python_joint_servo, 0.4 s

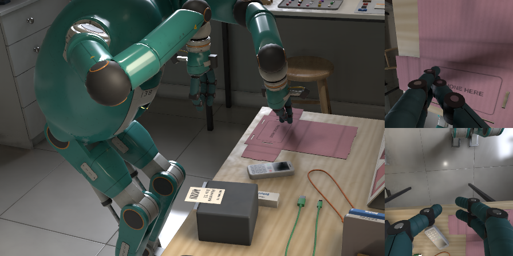R joints 100 76 -47 130 103 -102 -10, 395 -193 141, 0 0 -100, 0 100 0, 21, tips 0 -19 145, 12 18 146, -12 18 146. L joints 120 15 -84 56 -96 100 -24, 562 -30 26, 4 34 -94, 0 -94 -34, 0, tips 0 -22 143, 12 -23 157, -12 -24 157. Torso joints 349. Base. Camera 915 -1310 725, -39 79 -47, 91 41 -8
right.servo_j([1.741, 1.320, -0.812, 2.267, 1.804, -1.786, -0.182])
right.gripper.move(0.021)
right.move_thumb(0.000, -0.019, 0.145)
right.move_index(0.012, 0.018, 0.146)
right.move_middle(-0.012, 0.018, 0.146)
left.servo_j([2.102, 0.270, -1.462, 0.979, -1.671, 1.746, -0.423])
left.gripper.move(0.000)
left.move_thumb(0.000, -0.022, 0.143)
left.move_index(0.012, -0.023, 0.157)
left.move_middle(-0.012, -0.024, 0.157)
torso.move(0.349)
base.move(0.000, 0.000, 0.000)

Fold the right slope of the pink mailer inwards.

right.move_thumb(0.000, -0.020, 0.145)
right.move_index(0.012, 0.019, 0.146)
right.move_middle(-0.012, 0.019, 0.146)
left.servo_j([2.097, 0.268, -1.466, 0.980, -1.676, 1.740, -0.421])
left.move_thumb(0.000, -0.037, 0.133)
left.move_index(0.012, -0.010, 0.155)
left.move_middle(-0.012, -0.016, 0.156)
